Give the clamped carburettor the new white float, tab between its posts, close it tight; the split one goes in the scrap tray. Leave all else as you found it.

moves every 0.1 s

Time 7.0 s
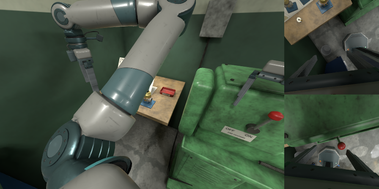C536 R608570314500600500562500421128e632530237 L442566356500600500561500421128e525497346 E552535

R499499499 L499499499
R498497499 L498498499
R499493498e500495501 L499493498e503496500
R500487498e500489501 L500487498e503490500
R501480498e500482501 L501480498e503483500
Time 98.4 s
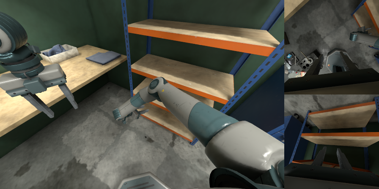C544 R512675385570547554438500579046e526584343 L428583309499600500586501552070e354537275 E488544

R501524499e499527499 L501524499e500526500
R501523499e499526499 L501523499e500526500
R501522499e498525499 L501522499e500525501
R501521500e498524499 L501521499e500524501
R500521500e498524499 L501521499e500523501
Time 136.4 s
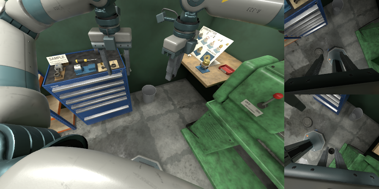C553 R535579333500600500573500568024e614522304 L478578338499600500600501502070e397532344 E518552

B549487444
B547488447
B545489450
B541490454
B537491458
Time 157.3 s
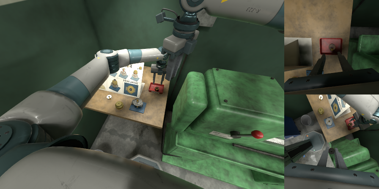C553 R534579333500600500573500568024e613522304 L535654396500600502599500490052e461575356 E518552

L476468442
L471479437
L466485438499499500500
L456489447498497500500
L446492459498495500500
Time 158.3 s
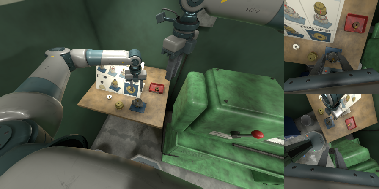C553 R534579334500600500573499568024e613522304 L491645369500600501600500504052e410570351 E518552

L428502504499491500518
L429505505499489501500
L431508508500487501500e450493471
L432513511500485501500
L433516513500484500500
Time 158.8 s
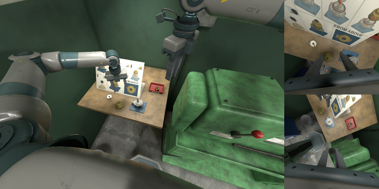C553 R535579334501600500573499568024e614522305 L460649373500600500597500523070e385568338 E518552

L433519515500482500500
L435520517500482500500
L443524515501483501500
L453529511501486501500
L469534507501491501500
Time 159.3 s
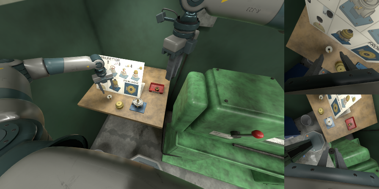C552 R535579334501600500573499568024e614522305 L435660379500600500589500546070e372569327 E518552

L482536504500495500500
L492535501
L497530499
L500519498501499501500
hold
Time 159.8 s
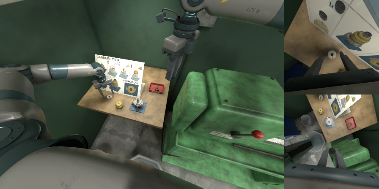C553 R535579334501600500573499568024e614522304 L431673380500600500587500549070e373574326 E518552

hold
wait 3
L501499499
L502499499
hold
hold
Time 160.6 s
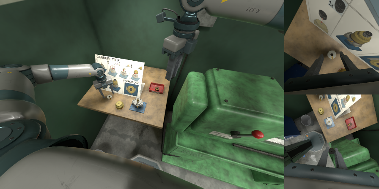C553 R535579334501600500573499568024e614522304 L432673380499600501587500549070e373574326 E518552

hold
L501506498500500500492
L502514498
L502519497
L502518498
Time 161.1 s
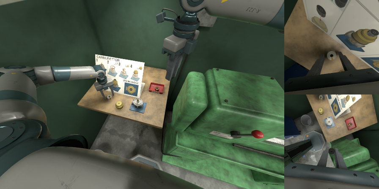C553 R535579334501600500573499568024e614522305 L432678380500600500587500549062e374576327 E518552

L502512498e505505503
Le504502503
hold
hold
hold
L500499499500500500476
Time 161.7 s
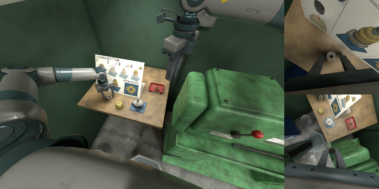C553 R535579334501600500573499568024e614522305 L433681380500600500587500549062e375577327 E518552

hold
hold
hold
L501491498
L501479498
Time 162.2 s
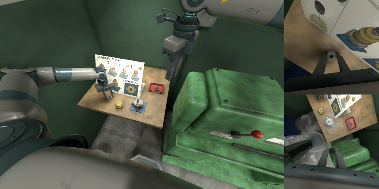C553 R535579334501600500573499568024e614522304 L433680379500600500587500549041e375577327 E518552

L501466499
L501457499
L501451499500503500500
L500445498500508500500
L506444496500514500500
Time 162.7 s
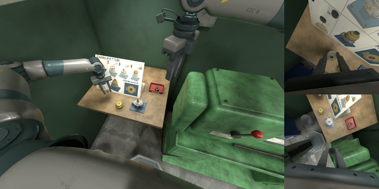C553 R535579334501600500573499568024e614522305 L433660380500600501590500544041e371570325 E518552

L517445492500518500500e501480505
L534455486499520500500
L551469481499521500500
L562482477499521501500
L567489475500520501500
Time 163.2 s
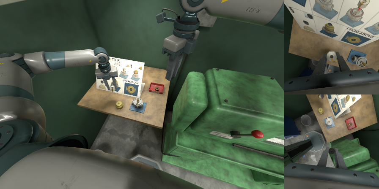C552 R535579334501600500573499568024e614522305 L451645373500600501599500515041e376565331 E518552

L569491474500519500500
L570492474500519500500
L569491473500519500500e551502534
L570491473500519500500
L565494475500518500500
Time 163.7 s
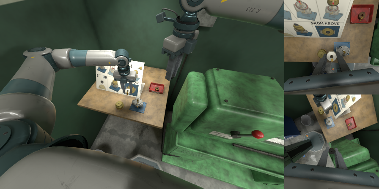C553 R535579334501600500573499568024e614522305 L478642363499600501599501489041e395567345 E518552

L558501477499517500500
L544510483499513499500
L526519489
L512519494500503499500
L504512497
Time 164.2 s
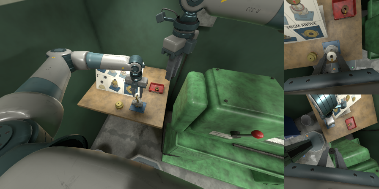C553 R534579334500600500573499568024e613522304 L495647357500600500596500472041e410571351 E518552

hold
hold
hold
L500506499
L500514499
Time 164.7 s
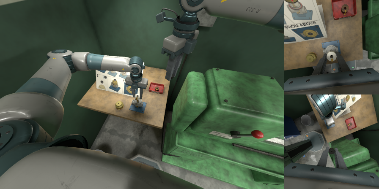C553 R534579334501600500573499568024e613522305 L495649357500600500596500472041e411572351 E518552

L500521498
L500523498
L500521498
L500517499
L500514499
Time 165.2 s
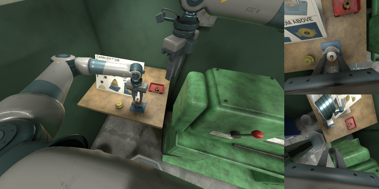C553 R534579334501600500573499568024e613522304 L495658357500600500596500472041e411577350 E518552

L501510499
L501506499
hold
hold
hold
L500500499500500500516
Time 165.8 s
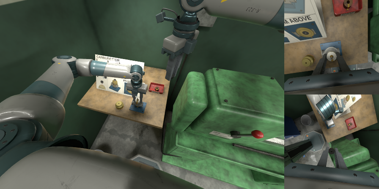C553 R534579334501600500573499568024e613522305 L495661357500600500596500472041e411579350 E518552

hold
hold
hold
L500492498
L500480498
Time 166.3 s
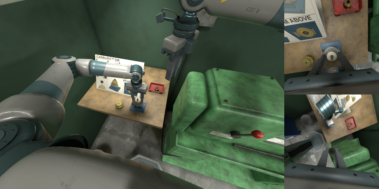C553 R534579334501600500573499568024e613522304 L495660357500600500596500472057e411579350 E518552

L498467499501500500532
L494458499
L482464499
L465479499
L449497499
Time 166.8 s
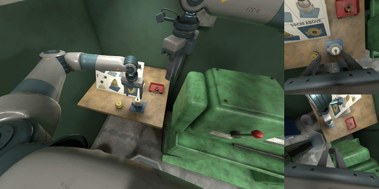C553 R534579334500600500573499568024e613522305 L487647357500600501596500472089e404571349 E518552

L439507500e449492474
L436515500
L438520500
L449527499
L463534500
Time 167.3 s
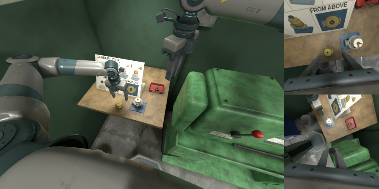C552 R535579334501600500573499568024e614522305 L462655358501600501596500472089e383570336 E518552

L478537500
L490535500
L497526499
L500514498
hold
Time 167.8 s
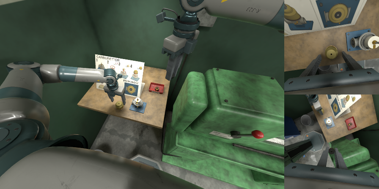C553 R535579334501600500573499568024e614522304 L458667358500600501596500472089e380575332 E518552

hold
hold
hold
L501506499500500500494
L501514499
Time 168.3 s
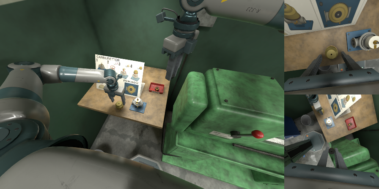C552 R535579334501600500573499568024e614522305 L457669358500600501596500472083e380575333 E518552

L500521499
L500523499
L499523500
L500520499
L500512499
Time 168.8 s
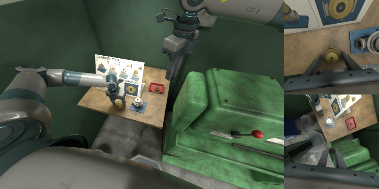C553 R535579334501600500573499568024e614522305 L457679358500600500596500472083e382580333 E518552

hold
hold
hold
L500499499500500500475
hold
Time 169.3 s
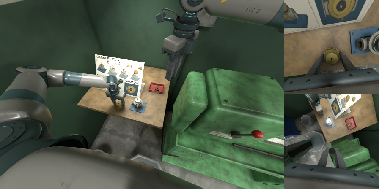C552 R535579334501600500573499568024e614522305 L457679358500600501596500472063e382581333 E518552

hold
hold
L501497499
L501486498500500501493
L501471498500500500504
L501451499e495477502
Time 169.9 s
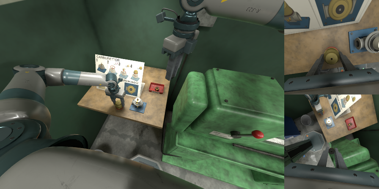C553 R535579334501600500573499568024e614522304 L457674358500600501596500472063e381579332 E518552

L501437500
L504429500
L510429498
L528441497
L546455497
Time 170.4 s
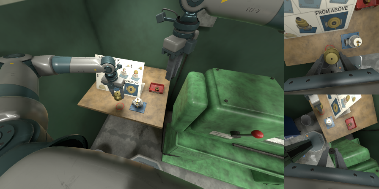C552 R535579334501600500573499568024e614522305 L461648358501600501596500472063e380567334 E518552

L563474497e554495539
L570487497e564500540
L570496497e564506535
L563502497e559511527
L544514497e544513517
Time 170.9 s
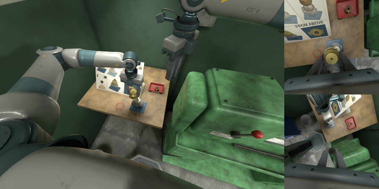C553 R534579334500600500573499568024e613522304 L490643357500600500596500472063e404568349 E518552

L526526497e528517508
L511531498
L504528499
L501523499
L500518498
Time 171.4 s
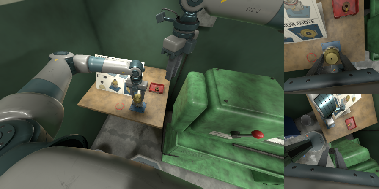C553 R534579334501600500573499568024e613522304 L495654357500600500596500472063e411575351 E518552

L500511498
hold
hold
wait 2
L501497499
L501486499
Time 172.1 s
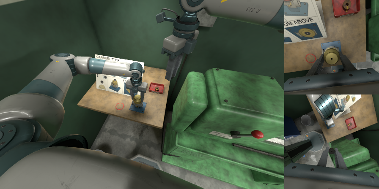C553 R534579334501600500573499568024e613522305 L495657357500600500596500472063e411576350 E518552

L499474499
L490468501
L477470503
L458480506
L443490510
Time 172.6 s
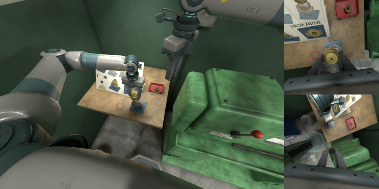C553 R534579334500600500573499568024e613522305 L488646358500600501596500472063e403570349 E518552

L434497512
L430498513500500501500
L430498513
L430498513
L431499513e456487464
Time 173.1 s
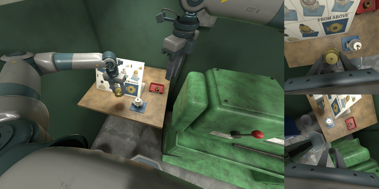C553 R535579334501600500573499568024e614522305 L458645364500600500596500471063e380566334 E518552

L431499514
L434502513
L439508512
L456525508
L474543505
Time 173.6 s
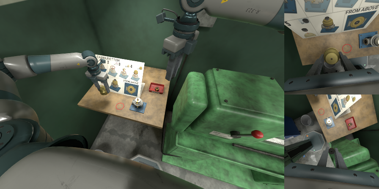C552 R535579334501600500573499568024e614522305 L431649370500600500596500471063e365563320 E518552

L489558501
L497564500
L500558499
L500547498e511516509
L500532498
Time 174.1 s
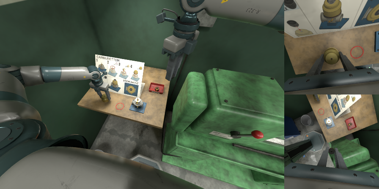C553 R535579334501600500573499568024e614522304 L428672371500600500596500471063e368571321 E518552

L500520498
L501510498
L501504499
hold
hold
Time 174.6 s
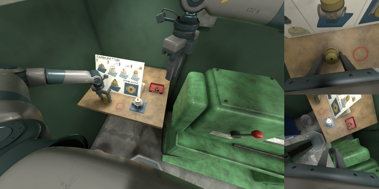C553 R535579334501600500573499568024e614522305 L428680371500600501596500471063e369573323 E518552

hold
L501498498500500500517
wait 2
L500499499
L500497499
L500488499
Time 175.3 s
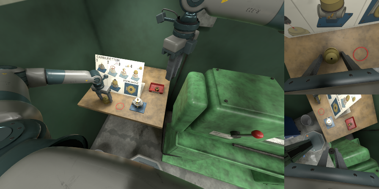C553 R535579334501600500573499568024e614522305 L428680371500600500596500471080e369573323 E518552

L501475499
L502462498
L505456497500497500512
L514462493500486500500
L525474489500473500500
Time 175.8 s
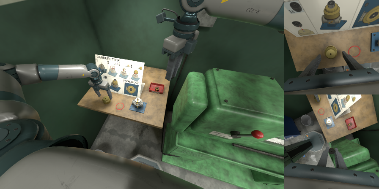C552 R535579334501600500573499568024e614522305 L429667370500600501596500474092e367568321 E518552

L536487484500461500500
L544496481500453500500e518520515
L549501478500448500500e522537513
L550504476500445499500e524551508
L545511478500449499500e524556503
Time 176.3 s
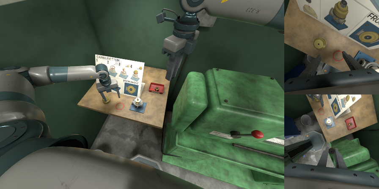C553 R535579334501600500573499568024e614522304 L448664362499600501590500544092e373578325 E518552

L536521482500458499500e524549502
L523528488500473500500
L512529493500486500500
L505521497
hold
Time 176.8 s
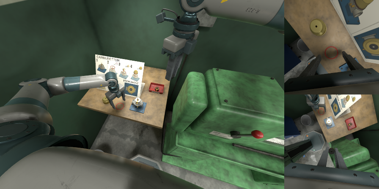C553 R535579334501600500573499568024e614522305 L458674358499600500565500576092e380593325 E518552

hold
hold
L500506498500500500492
L500512499
L500517499
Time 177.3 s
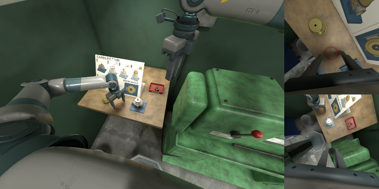C552 R535579334501600500573499568024e614522305 L458676358500600500565500576084e381594325 E518552

L500516499
L500511498
hold
hold
L500499499
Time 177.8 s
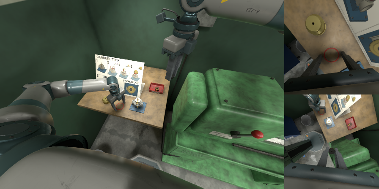C552 R535579334501600500573499568024e614522305 L457682358500600500565500576084e381596325 E518552

hold
hold
L501499499
L501500499
L501501499
L501502499
L501499499
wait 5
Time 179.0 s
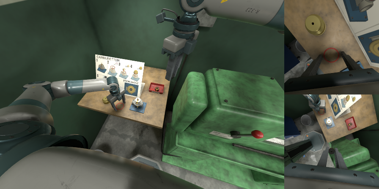C552 R535579334501600500573499568024e614522305 L458682358500600500565500576084e382596325 E518552

L500499499500500500480
hold
hold
hold
hold
L500491498
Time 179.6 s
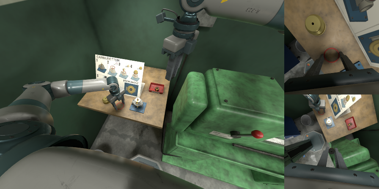C552 R535579334501600500573499568024e614522305 L457682358500600500565500576068e381596325 E518552

L500478498
L501463499
L501452499
L501446499
L501443499
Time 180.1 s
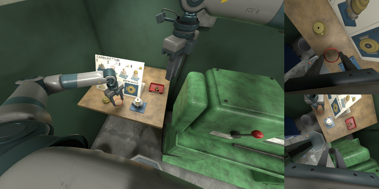C552 R535579334501600500573499568024e614522305 L457665358500600501565500576068e379590326 E518552

L506444498
L513447498
L529458498
L548473497
L563486497
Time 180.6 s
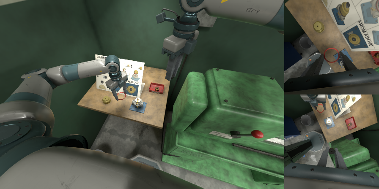C552 R535579334501600500573499568024e614522305 L469646358500600500565500576068e385586333 E518552

L571494498
L568500498
L559504497
L542513497
L524522498
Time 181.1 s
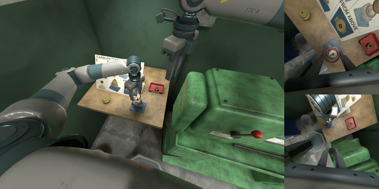C553 R534579334501600500573499568024e613522305 L493649357499600500565501576068e410592345 E518552

L510529498501500499500
L502530498
L501523499
L500513499
hold
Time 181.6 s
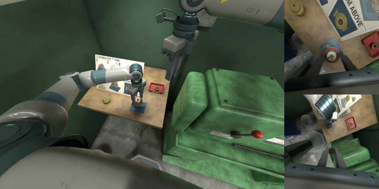C553 R534579334501600500573499568024e613522305 L495659357500600500565500576068e412598343 E518552

hold
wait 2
L501502498
L502505498
L502508498
L501508498
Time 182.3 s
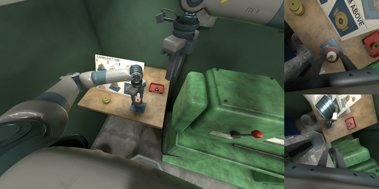C553 R534579334501600500573499568024e613522305 L495661357500600501565500576068e412599342 E518552

L500508498
L500507499
L500505499
hold
hold
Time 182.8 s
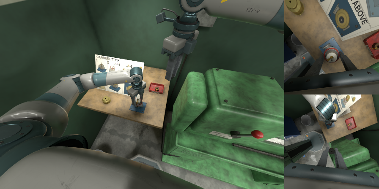C553 R534579334501600500573499568024e613522305 L495664357500600500565500576068e412600342 E518552

hold
L501499499500500500514
L501499499500500500513
hold
hold
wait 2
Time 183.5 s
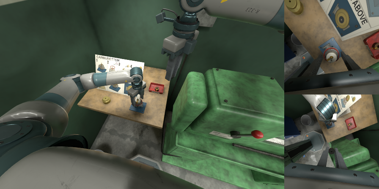C553 R534579334501600500573499568024e613522305 L495664357500600500565500576081e412600342 E518552

L500485499
L500470499500500500508
L497454500500502500500
L491450500500506500500
L473462504500514500500
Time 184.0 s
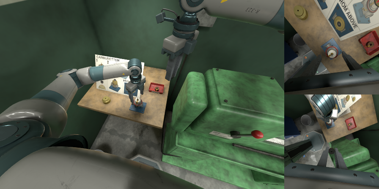C553 R534579334501600500573499568024e613522305 L493649357500600501569499573089e410594344 E518552

L454481508500522501500
L438498511500529501500
L431505513500533501500
L428507514500535500500
L427507513500536500500
